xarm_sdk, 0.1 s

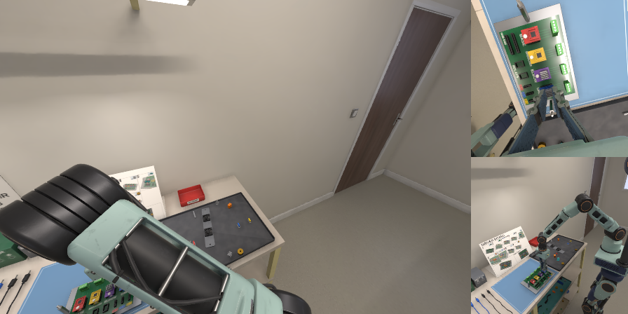R 428 354 62, 1 0 -100, 100 -1 1, 15. Base. Camera 2 96 741, 78 -38 -51, -44 -90 0
arm.set_servo_cartesian([428.4, 354.1, 61.7, 179.3, -0.2, 89.4])
arm.set_gripper_position(91)
base.move(0.0, 0.0, 0.0)

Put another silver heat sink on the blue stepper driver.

arm.set_servo_cartesian([428.4, 354.1, 63.6, 179.5, 0.3, 89.4])
arm.set_gripper_position(185)
base.move(0.1, 0.1, 0.0)
